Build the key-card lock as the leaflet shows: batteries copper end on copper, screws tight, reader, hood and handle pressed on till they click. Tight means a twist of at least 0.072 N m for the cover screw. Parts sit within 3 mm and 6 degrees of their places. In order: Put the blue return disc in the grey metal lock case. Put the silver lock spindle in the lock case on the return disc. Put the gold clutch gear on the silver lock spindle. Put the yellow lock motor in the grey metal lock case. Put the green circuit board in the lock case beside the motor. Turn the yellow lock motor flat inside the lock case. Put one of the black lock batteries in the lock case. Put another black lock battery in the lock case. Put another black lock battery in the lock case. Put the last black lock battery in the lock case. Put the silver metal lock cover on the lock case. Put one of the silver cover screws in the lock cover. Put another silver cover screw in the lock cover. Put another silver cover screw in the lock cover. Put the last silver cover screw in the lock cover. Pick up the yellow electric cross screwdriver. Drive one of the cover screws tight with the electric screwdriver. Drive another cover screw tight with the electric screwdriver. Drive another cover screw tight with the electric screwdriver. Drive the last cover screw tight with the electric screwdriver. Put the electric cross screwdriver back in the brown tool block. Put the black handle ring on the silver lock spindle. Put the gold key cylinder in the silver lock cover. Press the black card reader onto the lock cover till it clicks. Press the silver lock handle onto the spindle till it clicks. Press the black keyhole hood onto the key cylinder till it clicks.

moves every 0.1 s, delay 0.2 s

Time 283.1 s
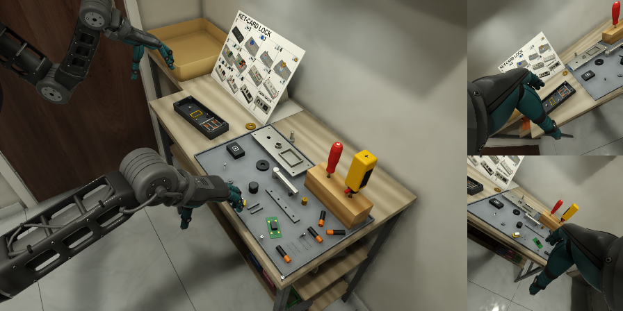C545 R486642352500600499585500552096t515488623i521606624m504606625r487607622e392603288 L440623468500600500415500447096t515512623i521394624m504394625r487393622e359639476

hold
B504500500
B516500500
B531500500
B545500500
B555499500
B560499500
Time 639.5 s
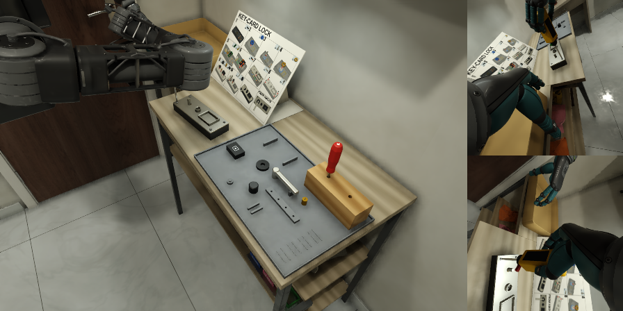C545 R443640512552585497500503600036t518520624i521570625m504571625r487571621e475591417 L410656571500600500416500554096t515512623i521394624m504394625r487393622e311581559

R500501499500498500500
R500501499501498500500
R500501499501498500500t505536487
R500501499500498500500
R500500500500498500500
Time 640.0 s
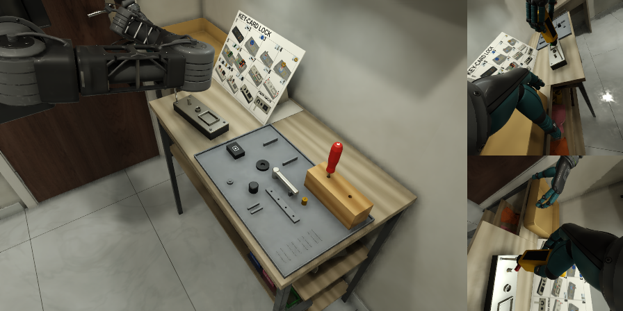C545 R443640512552585500495503600036t519520624i521571625m504570625r487570621e476591416 L410656571500600500416500554096t515512623i521394624m504394625r487393622e311581559

R500500500500498500500t503536488r501497500
R500500500500497500500
R500500500501497500500
R500500500501497501500t501535488i500478494r501496499
R500500499500497501500
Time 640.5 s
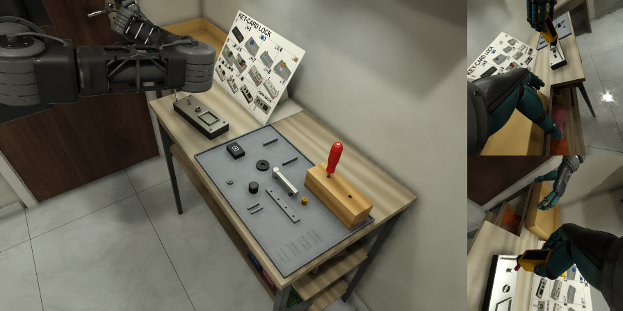C545 R443640512552585502490504599035t520520624i520571625m504570626r487569621e477590415 L410656570500600500416500554096t515512623i521394624m504394625r487393622e311581559

R500501500500498500500
R500501500t499535488
hold
hold
R508489493500502500500
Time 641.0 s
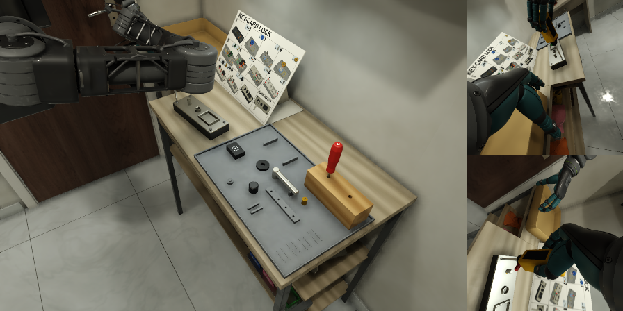C545 R443640511552585504487503599035t519520624i521571626m504570626r488569621e477590414 L410656570500600500416500554096t515512623i521394624m504394625r487393622e311581559

R517479485500504500500t498535488m501490496e510487485
R529475476501507500500e515484473
R537480468500509500500e515488465
R541484464500511500500e514490460
R542487464499511500500t497535488i499478493e512490459
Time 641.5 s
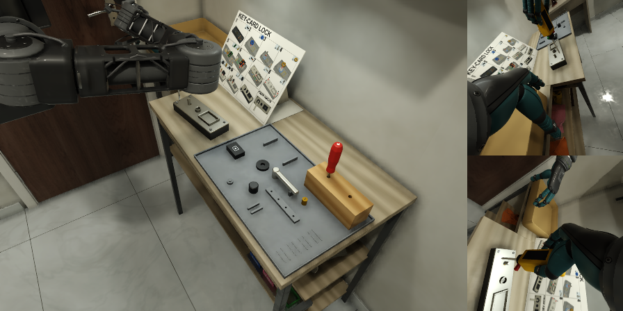C545 R452633504552585501494502600035t519520624i521571626m504571625r488570621e483585403 L410656570500600500416500554096t515512623i521394624m504394625r487393622e311581559

R542489464499511499500e510491458
R542491463500511499500e507492457
R542493462500511500500
R543494463499511500500
R543494463499511500500
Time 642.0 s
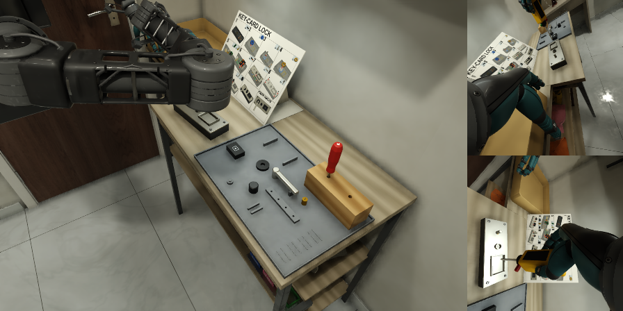C545 R474627484551585491514502599036t517520624i521571626m505571625r488570621e487581380 L410656570500600500416500554096t515512623i521394624m504394625r487393622e311581559

R542494463500510500500
R542494462500510499500e495491460
R543494462499511499500
R543493462499511499500t498535488
R541494462500511500500
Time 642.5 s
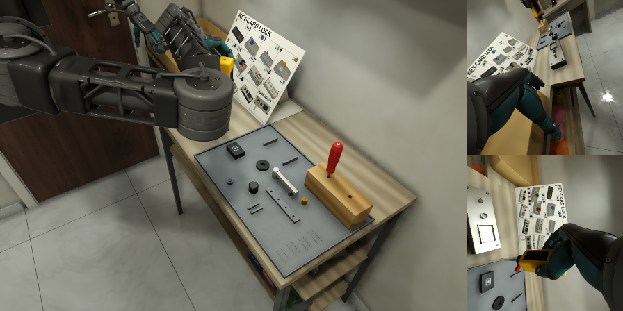C545 R499624461549585479534503594036t517520624i521571626m505571625r488570621e485578359 L410656570500600500416500554096t515512623i521394624m504394625r487393622e311582559

R540495460500511500500
R540496459499511500500
R539496459499511499500e488494472
R538496458500511499500e488492476
R538496457500512499500
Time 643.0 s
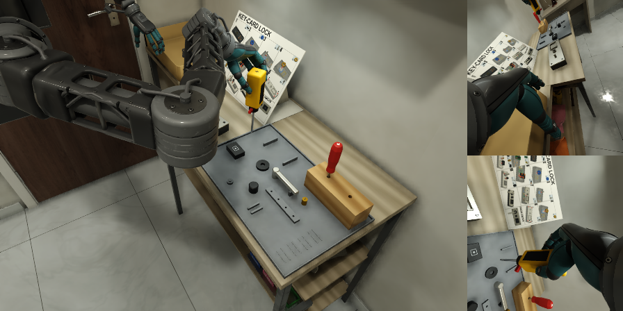C545 R518622441544585471550504586036t516520624i521571625m505571625r488571621e479576343 L410656570500600500416500554096t515512623i521394624m504394625r487393622e311581559

R537497456499511500500
R537495457499511500500
R538496457500511500500
R539497457500511499500
R539497458500511499500
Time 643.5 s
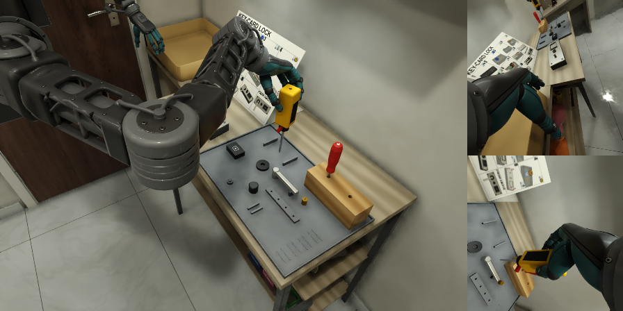C545 R537620418537585462567504574036t515520624i521571625m505571625r488571621e473574332 L410656571500600500416500554096t515512623i521394624m504394625r487393622e311581559

R540499462499511500500
R544500466499510500500
R548503472499509499500e509498512
R550505475500509499500
R549507480500508499500
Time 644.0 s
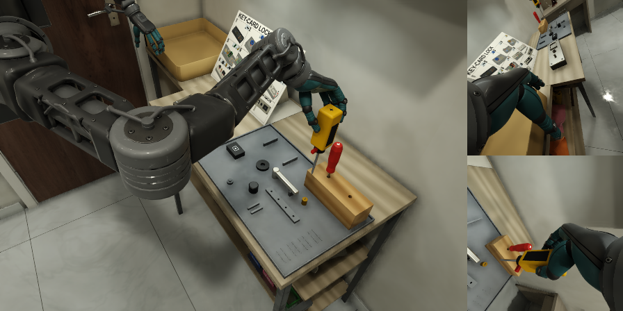C545 R559620397529584455580505560036t515520624i521571625m505571625r488571621e473574332 L410656570500600500416500554096t515512623i521394624m504394625r487393622e311581559

R544509484500507499500
R527509492
R510508498
R500505501499500499500
R499502501
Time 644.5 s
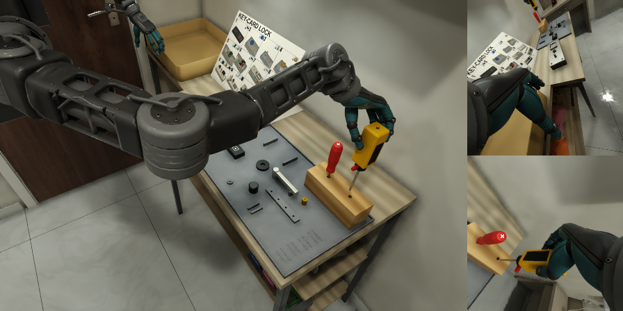C545 R578625388524584452586504550036t515520624i521571625m505571625r488571621e478576340 L410656571500600500416500554096t515512623i521394624m504394625r487393622e311581559

hold
hold
hold
hold
hold
R500501500
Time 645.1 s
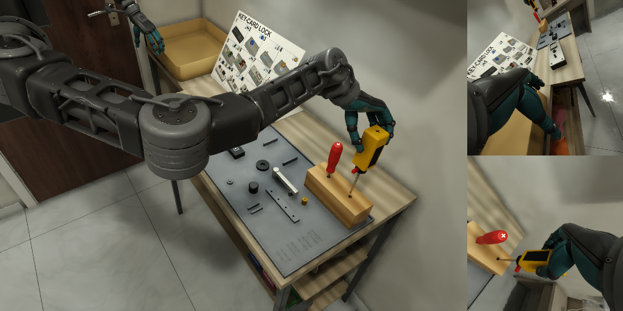C545 R578626389524584451586504550036t515520624i521571625m505571625r488571621e478576340 L410656570500600500416500554096t515512623i521394624m504394625r487393622e311581559

R500504500501500499500
R500506500501500498500
R500506500
R500507500
R500507500
R500507500
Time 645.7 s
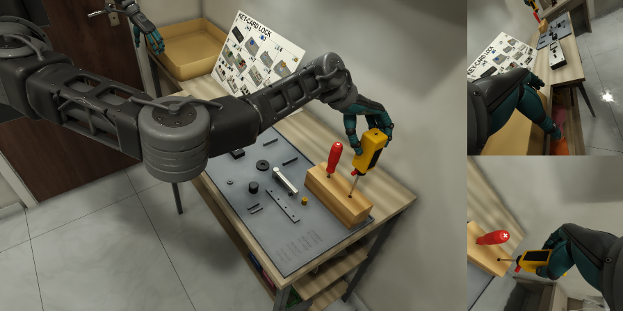C545 R578629389526584452587502550036t515520624i521571625m505571625r488571621e478578340 L410656570500600500416500554096t515512623i521394624m504394625r487393622e311581559

R500506501
hold
hold
hold
R501511500
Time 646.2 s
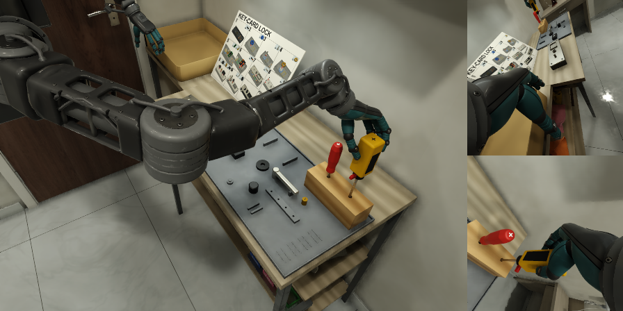C545 R578632389526584452587502550036t515520624i521571625m505571625r488571621e478578340 L410656571500600500416500554096t515512623i521394624m504394625r487393622e311581559

R500523500
R499530500
R500527500
R500520500e502502504
R500511500e501500502
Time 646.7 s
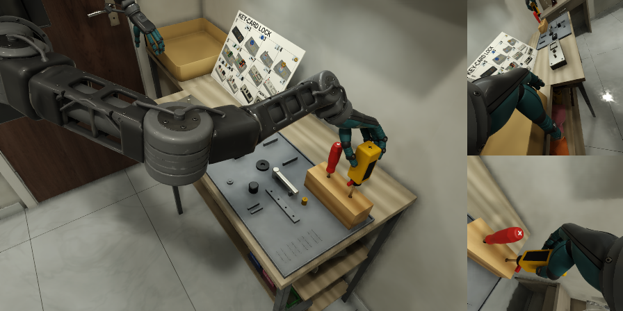C545 R578642389526584452587502550036t515520624i521571625m505571625r488571621e478582342 L410656571500600500416500554096t515512623i521394624m504394625r487393622e311581559

hold
R500501500t499527493i500484496m500491497r500496499
Rt499509498i500495499m500497499r500499500
Rt500499500i500501500m500501500r500501500
Rt500497500i500503500m500503500r500503500
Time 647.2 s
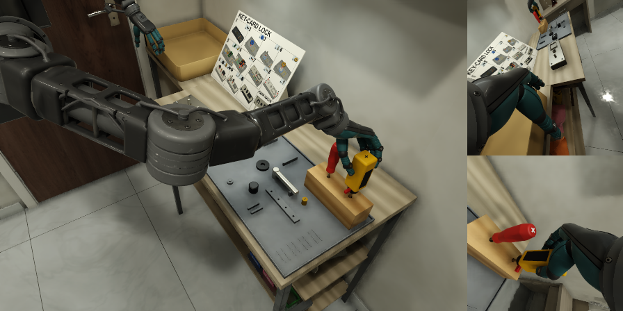C545 R578647389526584452587502550036t515519624i521571625m504571625r487571621e478582342 L410656571500600500416500554096t515512623i521394624m504394625r487393622e311581559

Rt500496500i500505500m500505500r500505500
Rt500486499i500517499m500516499r500515500
Rt500487500i500515500m500514500r500514500
Rt500492500i500509500r500510500
Rt500499500
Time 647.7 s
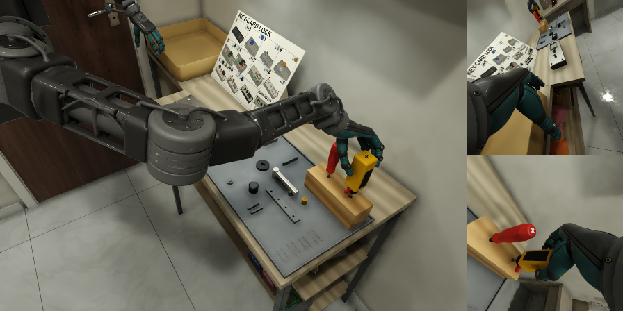C545 R578646389526584452587502550059t515509624i521583625m504583625r487582622e478582342 L410656570500600500416500554096t515512623i521394624m504394625r487393622e311581559

Rt500501500
hold
hold
R500482500
R500463500
R498455502501501500500
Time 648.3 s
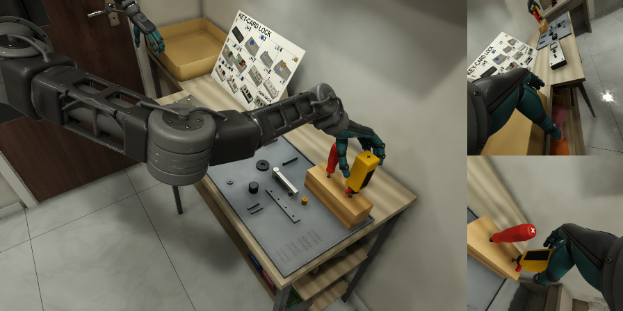C545 R578646389526584452587502550068t515505624i521588626m504588625r487588622e478581342 L410656570500600500416500554096t515512623i521394624m504394625r487393622e311581559

R492459506502501501500
R480466516506503503500
R468474524509504505500
R461482529510505506500e498492495
R459488531511506506500
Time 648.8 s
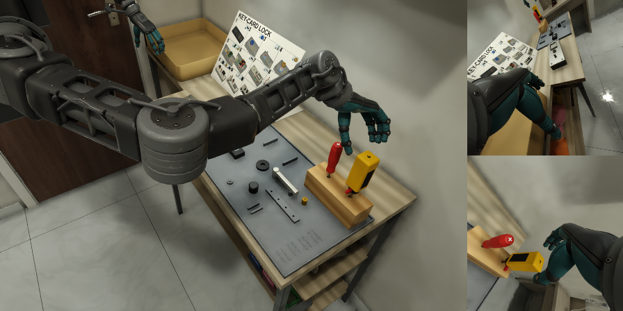C545 R570624395522588458588501547068t515505624i521588626m504588625r487588622e477576338 L410656570500600500416500554096t515512623i521394624m504394625r487393622e311581559

R458493532512506506500
R458498532512506506500
R457501532512506505500
R459503532512505505500
R464513527510504505500
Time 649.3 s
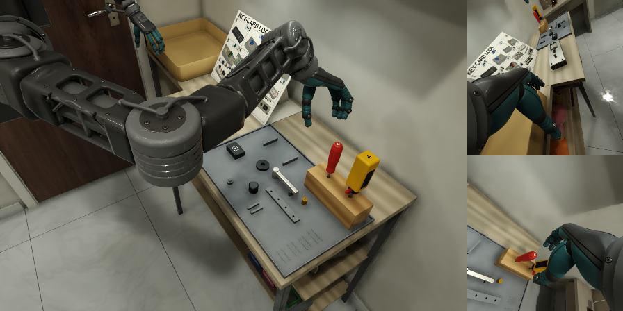C545 R548621413510597476593500538068t515505624i521588626m504588625r487588622e475575335 L410656570500600500416500554096t515512623i521394624m504394625r487393622e311581559

R471524522508504504500e501504502
R479538516506503502500
R485548511505502502500
R487554509504501502500
R487553509504501501500
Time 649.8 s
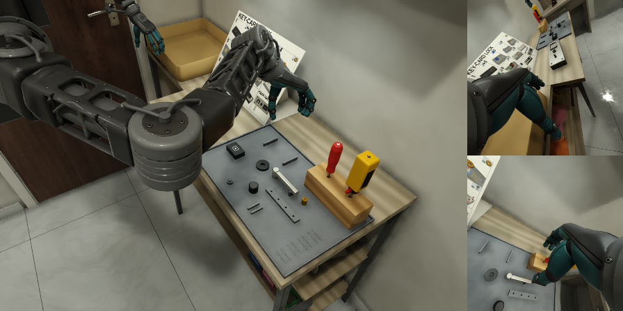C545 R534637424503599489595501532068t515505624i521588626m504588625r487588622e475579336 L410656570500600500416500554096t515512623i521394624m504394625r487393622e311581559

R487553509504502501500
R487553509504502501500e502516509
R488553509504502501500e502517511
R488551509504501501500e502519513
R489544507503501501500
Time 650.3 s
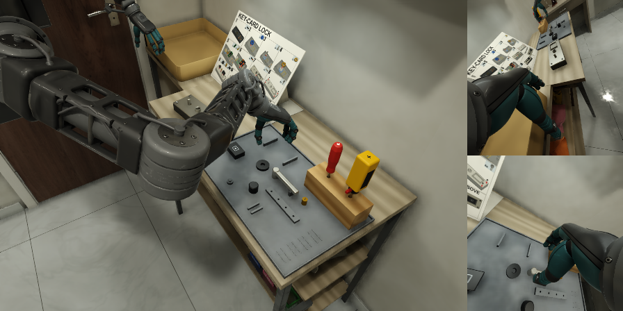C545 R527662428501600495596501529068t515505624i521588626m504588625r487588622e476589340 L410656570500600500416500554096t515512623i521394624m504394625r487393622e311581559

R492533505502501500500
R496521503502501500500
R498512502
R499505501
hold
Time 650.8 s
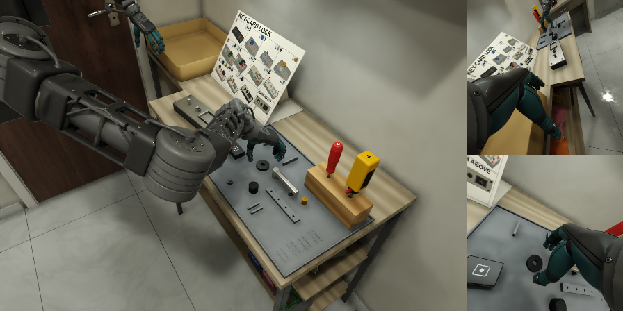C545 R523681432500600500596500528068t515505624i521588626m504588625r487588622e476595344 L410656570500600500416500554096t515512623i521394624m504394625r487393622e311581559

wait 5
Ri500501500m500499500
Rt500496501i498505501m500487496r500493499
Rt500490500i496512500m500466480r501472490
Rt500486499i495514498m501461462r502455467
Rt500487498i496511497m502473460r502463453
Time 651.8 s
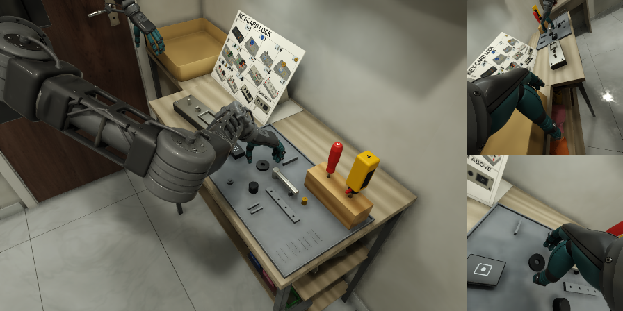C545 R523681432500600500596500528068t515503625i520592626m504579623r487583621e476596344 L410656570500600500416500554096t515512623i521394624m504394625r487393622e311581559

Rr502482462
hold
Rm500499494r501499493
Rm500500495r500501495
hold
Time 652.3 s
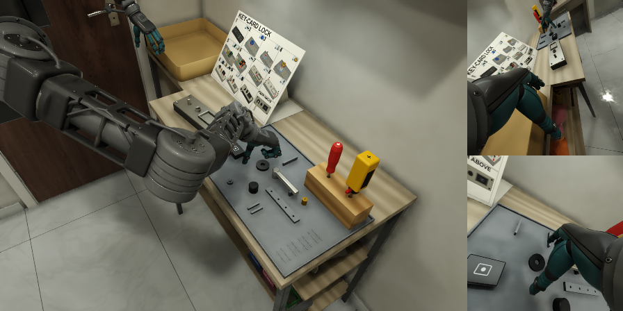C545 R523681432500600500596500528072t515488623i515606623m506543578r490539570e476596344 L410656570500600500416500554096t515512623i521394624m504394625r487393622e311581559

hold
R500504500t500512501i500488502
R501509500t500517500i500481497
R501511501t500515497i500484495
R501511501t500511491i501486483
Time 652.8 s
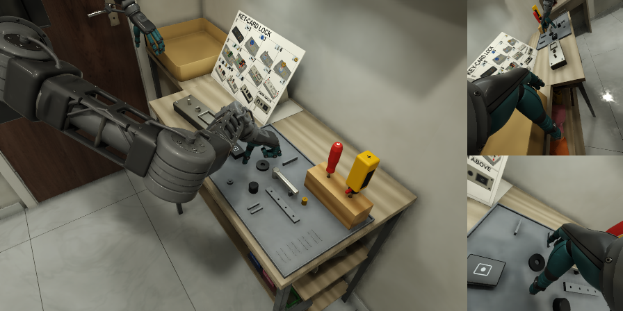C545 R523682432500600500596500528061t515495624i515598625m506544574r490540566e476596345 L410656570500600500416500554096t515512623i521394624m504394625r487393622e311581559

R501511500t501512484i500495492
R500512500t500507489i500496492
R500514500t500504492i500498496
R500515500t499503500i500496498m500500499r500500499
R500511500t500501498i500499498m501500500
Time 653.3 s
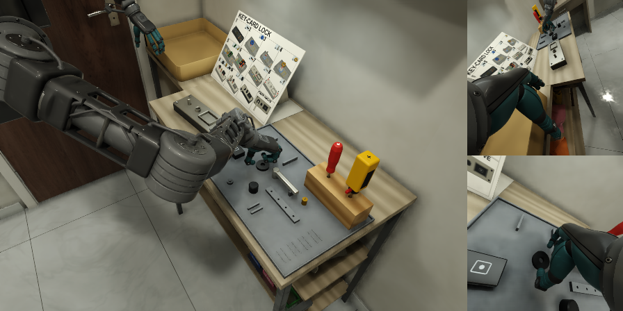C545 R524688432500600500596500528032t516514609i516580610m506544574r490540566e476599347 L410656570500600500416500554096t515512623i521394624m504394625r487393622e311581559

R500506500t500500499m500500501
Ri500501499m500500501
Rr500500501
Rt501504499i501495500
Rt501505499
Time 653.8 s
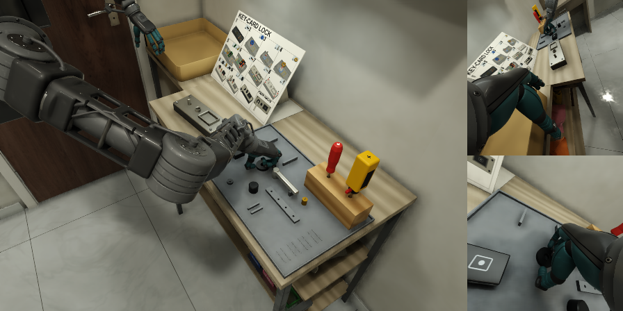C545 R524692432500600500596500528030t516515607i516578607m506544575r490540566e476601348 L410656570500600500416500554096t515512623i521394624m504394625r487393622e311581559

Ri501495500
Rt500503500i499500500
Rt500504499i500495498m500500498r500500499
Rt500509498i501490497m500500497r500500497
Rt501513497i503486495m500500497
Rt501514496i502487495m500500497r500500497
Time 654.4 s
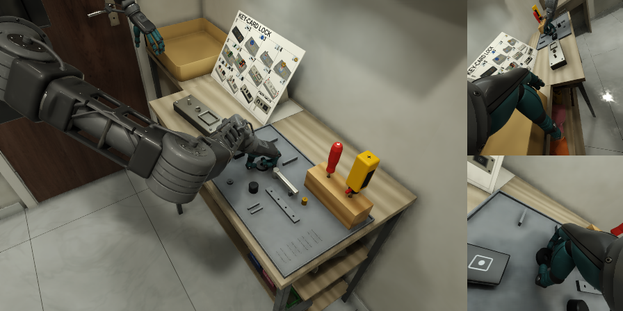C545 R524692432500600500596500528024t516520607i517573607m506544573r490540565e476601348 L410656570500600500416500554096t515512623i521394624m504394625r487393622e311581559

R500499500t501511497i501490497m500500497r500500497
R500495500t501506498i501494499m500500497r500500497
R500489500i501494499m500500497r500500497e502492497
R500480500m500500497r500501497
R501475500m500500497
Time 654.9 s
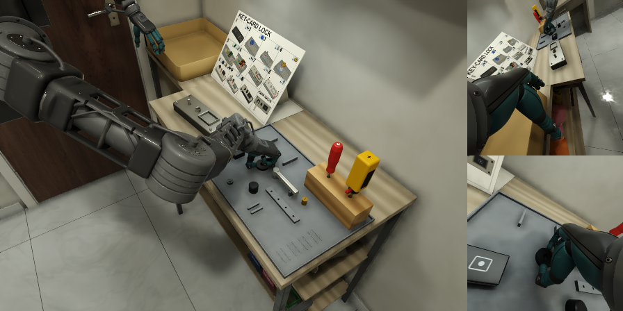C545 R524689432500600500596500528023t516520607i517573608m506544568r490540560e476600347 L410656570500600500416500554096t515512623i521394624m504394625r487393622e311581559

R500479500m500500497r500501497
R500486500
Rm500501498r500501498
R500498500
hold
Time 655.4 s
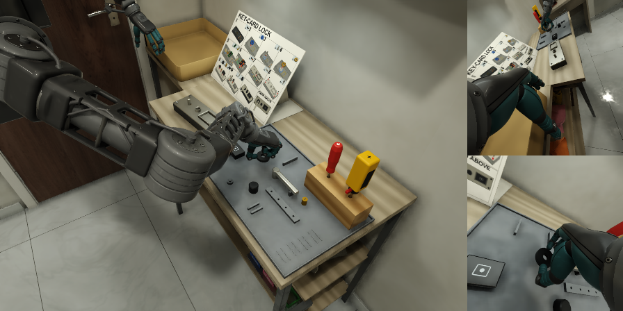C545 R524681432500600500596500528023t517520607i517573608m506544564r490542556e476596345 L410656570500600500416500554096t515512623i521394624m504394625r487393622e311581559

hold
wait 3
R486494517500497499500
R471488534500494499500
R464485543500493499500t500506498i501493497r500501500e508503521
R464487542500494499500e508504524
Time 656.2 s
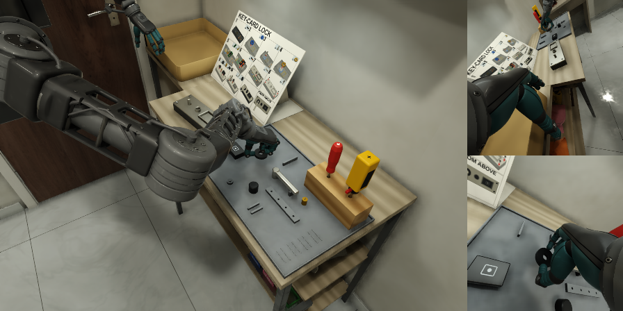C545 R516678441501600500594499533024t517520607i517573608m506545563r490542556e477597347 L410656570500600500416500554096t515512623i521394624m504394625r487393622e311581559

R465488541500494499500m500500499e507506526
R463490541500493499500e505510528
R463492542501493499500e505509531
R464494542501493499500e504509534
R465496542500493499500e502509537
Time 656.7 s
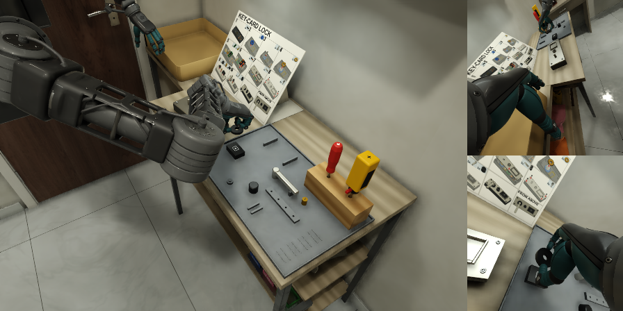C545 R497673463503600501590497544024t516520607i517573608m506545562r490543556e480600361 L410656570500600500416500554096t515512623i521394624m504394625r487393622e311582559

R464497542500494499500e500510539
R464499542501494499500e498511540
R464501542501493499500e495511540
R464503542501493499500e492511541
R463505542501493500500e490510542
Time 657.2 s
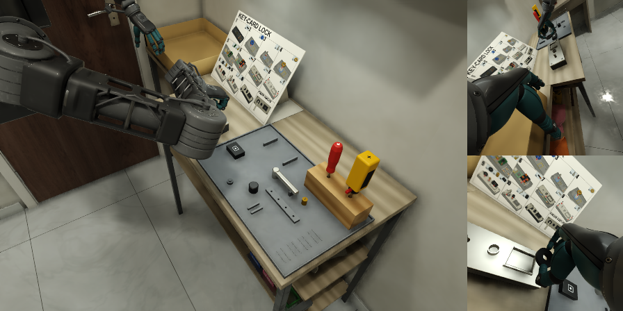C545 R478672485504600502584495554024t516520607i517573608m506545562r490543556e480606382 L410656570500600500416500554096t515512623i521394624m504394625r487393622e311581559

R464508542501493499500e487511542
R466508540501494499500e485510540
R471507533501495499500e485508533
R478505524501496500500e488505524
R487504514500497500500
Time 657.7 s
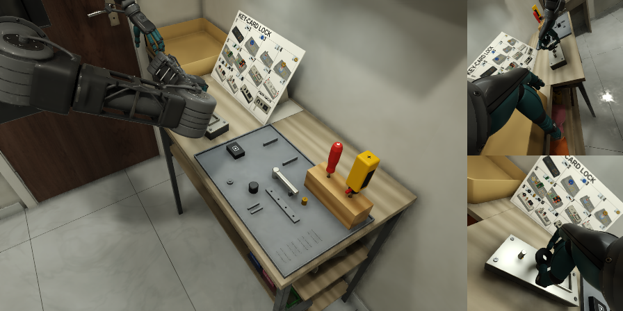C545 R461676505505600504578494563024t516520607i517573608m506545562r490543556e473611403 L410656571500600500416500554096t515512623i521394624m504394625r487393622e311581559

R493502508
R497501504
hold
hold
hold
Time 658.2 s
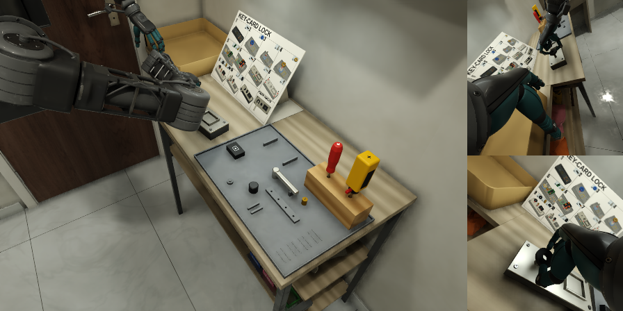C545 R458677508505600504577494564024t516520607i517573608m506545562r490543556e471612407 L410656570500600500416500554096t515512623i521394624m504394625r487393622e311581559

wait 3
R500501500
R500502501500500499500
R500502501
R500503501
R500507500
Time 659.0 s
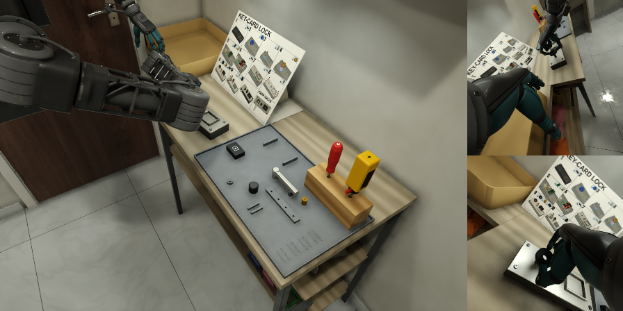C545 R458677509506600504577493564024t516520607i517573608m506545562r490543556e470612407 L410656570500600500416500554096t515512623i521394624m504394625r487393622e311581559

R500510500
R499512500t501506499
R500513500t501508498i501491497
R500508500t501506499i501493498
R500504500i501494498
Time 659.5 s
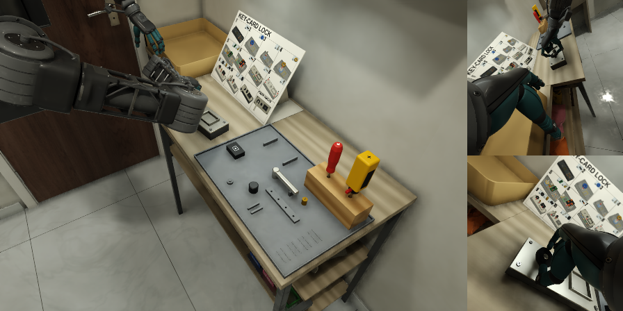C545 R458683509506600504577493564024t517520607i517573607m506545562r490543556e469614408 L410656570500600500416500554096t515512623i521394624m504394625r487393622e311581559

hold
Rt500506498
hold
hold
R500501500
R500502500t500504499i501495499
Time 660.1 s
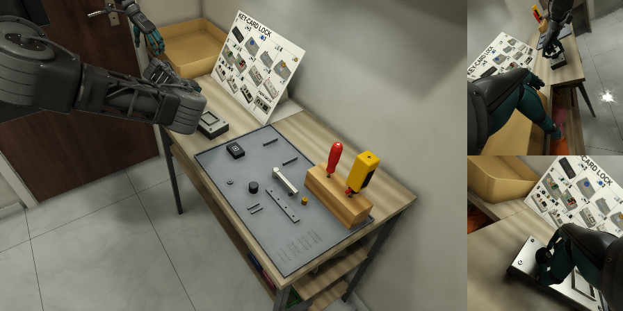C545 R458683509506600504577493564024t517520607i517573607m506545562r490543556e468615408 L410656570500600500416500554096t515512623i521394624m504394625r487393622e311581559

R500502500t500501500i500498500
Rt500499500i500501500
Rt499497500i499503500
Rt499495501i500505500
Ri499504500m500499503r500499503
